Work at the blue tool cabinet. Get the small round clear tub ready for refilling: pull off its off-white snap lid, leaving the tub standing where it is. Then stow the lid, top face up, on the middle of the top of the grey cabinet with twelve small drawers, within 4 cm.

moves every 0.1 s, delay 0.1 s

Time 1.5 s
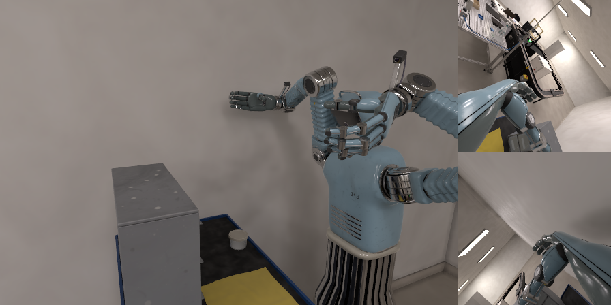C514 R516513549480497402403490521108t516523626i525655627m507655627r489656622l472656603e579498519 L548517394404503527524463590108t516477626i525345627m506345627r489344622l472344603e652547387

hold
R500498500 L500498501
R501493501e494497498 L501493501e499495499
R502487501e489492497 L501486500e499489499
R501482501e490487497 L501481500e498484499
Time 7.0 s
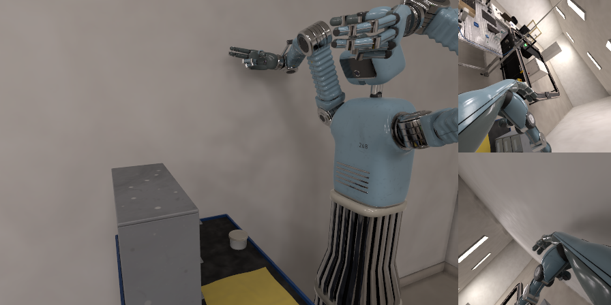C514 R515469555470501405406485529108t516523626i526655627m507655627r490563571l479561563e570461517 L548475394404503527524463590108t516477626i526345627m506345627r490437572l479439563e647508385

R504486531509515505500e483507505
R506484533511516506500e480509506
R508480533514518506500e478511507
R511476536516520507500e477513508
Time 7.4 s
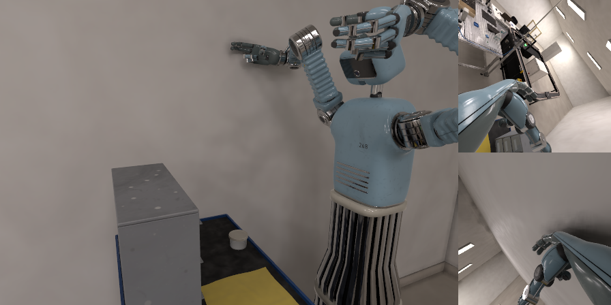C514 R515463568451512414415473545108t516523626i526655627m506651629r490563571l479561563e563465519 L548475393404503527524463590108t516477626i526345627m506345627r490437572l479439563e647508385

R514473542518522507500m500511495e476514512
R516471546521523507500m500515493e474515515
R517467544523524506500m499520491e473516518
R516465537525524505500m497523489e474518518
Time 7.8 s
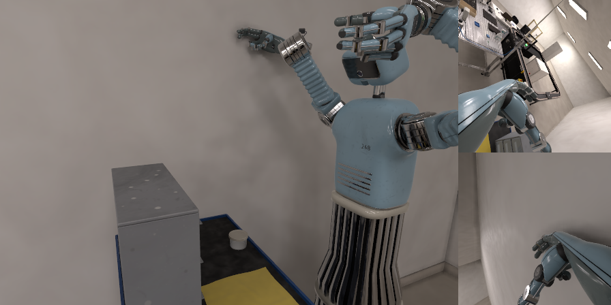C514 R520452575427529438433450554108t516523626i526655627m509641633r490563571l479561563e552472522 L549476390404503527524462589108t516477626i526345627m506345627r490437572l479439563e647509385

R512464524527522503500m497522489e475520516
R505465505530520501500m496517491e476523514
R499465483532519500500m495520491e477526513
R493467461531516498500m494515494e477528516
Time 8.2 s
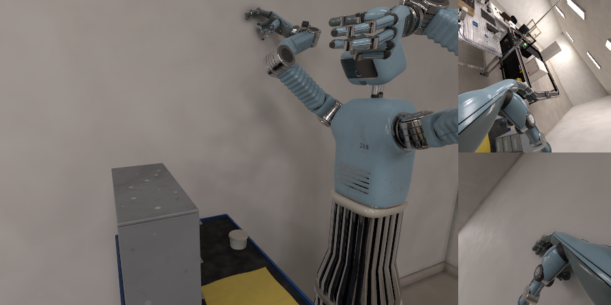C514 R525437583412544483453423543108t516523626i526655627m511655626r490563571l479561563e541481530 L547474395404503528525463590108t516477626i526345627m506345627r490437572l479439563e646508385

R487474448528513496500m497498502e479528520
R480483449520511497500m500489506e482527526
R476492460509510499500m501488506e485524533
R475499473498508501500e490519539
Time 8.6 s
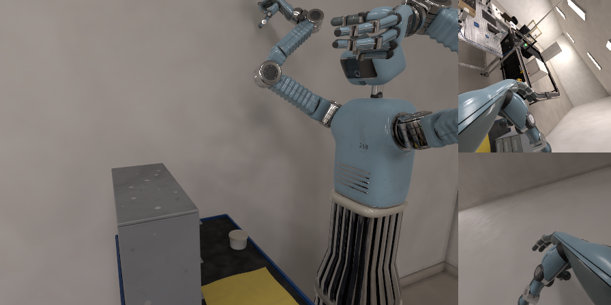C514 R521425566415548523456412519108t516523626i526655627m505663623r490563571l479561563e532492539 L548475393404503527524463590108t516477626i526345627m506345627r490437572l479439563e648509385

R477503483489506504500m501497502e496513540
R480504488485505507500e500509538
R479506490484503508500e503506535
R476509490484501509500e505504531
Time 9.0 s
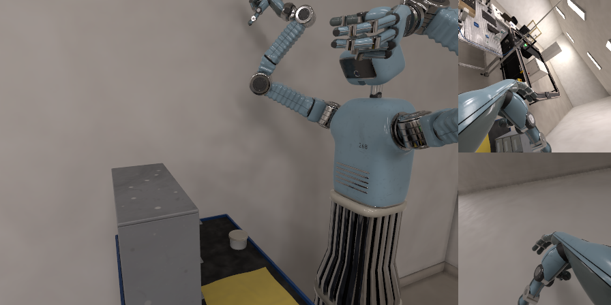C514 R510426557416547528463414534108t516523626i526655627m507656627r490563571l479561563e529498555 L548475394404503527524463590108t516477626i526345627m506345627r490437572l479439563e647508385

R472512484485498508500e505503525
R468516474487494506500e504502517
R464522462489491504500e503501510
R462529449491487500500e501500503
